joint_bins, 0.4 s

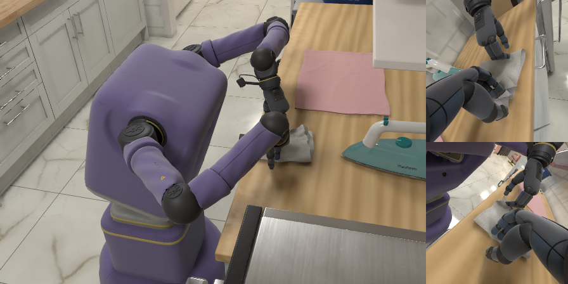R joints 117 52 -78 108 119 -76 -31, 507 -176 918, 1 -5 -100, 0 100 -5, 27, tips 17 18 106, 26 61 107, 7 61 107. L joints 128 18 -84 110 88 -74 50, 483 -30 932, -6 8 -100, -69 72 9, 28, tips 17 -18 105, 26 -62 106, 7 -62 106. Torso joints 129. Camera 656 -1144 1730, -25 76 -61, 96 27 -6

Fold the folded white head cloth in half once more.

128 128 128 128 128 128 128 88 128 128 128 128 128 128 128 128 128 126 127 124 130 124 132 130 88 128 128 128 128 128 128 128 128 128 128
